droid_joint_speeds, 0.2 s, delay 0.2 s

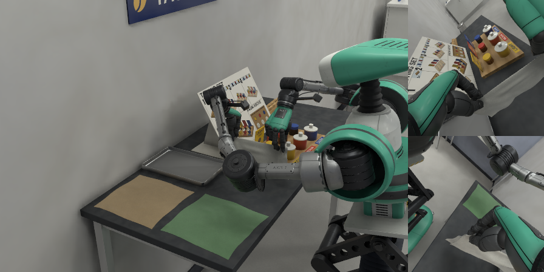R joints 76 62 -55 133 103 -73 -19, 346 -85 981, 1 -1 -100, 5 100 -1, 0, tips 15 40 125, 24 50 126, 4 48 126, -10 43 56, -22 42 51. L joints 82 10 -55 74 85 -84 -35, 530 -87 982, 0 0 -100, 2 100 0, 0, tips 16 -38 125, 23 -50 126, 8 -49 126, -10 -42 56, -22 -42 51. Torso joints 211. Base. Camera -104 1252 1676, 45 -79 -42, -88 -48 -3

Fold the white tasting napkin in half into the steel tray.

[-0.01, 0.00, 0.00, -0.03, 0.01, 0.00, -0.03, 1.00, 0.000, 0.000, 0.000, 0.000, 0.000, 0.000, 0.000, 0.000, 0.000, 0.000, 0.000, 0.000, 0.000, 0.000, 0.000, 0.01, -0.02, 0.00, -0.05, 0.00, 0.00, -0.03, 1.00, 0.000, 0.000, 0.000, 0.000, 0.000, 0.000, 0.000, 0.000, 0.000, 0.000, 0.000, 0.000, 0.000, 0.000, 0.000, 0.000, 0.061, -0.008, 0.00]
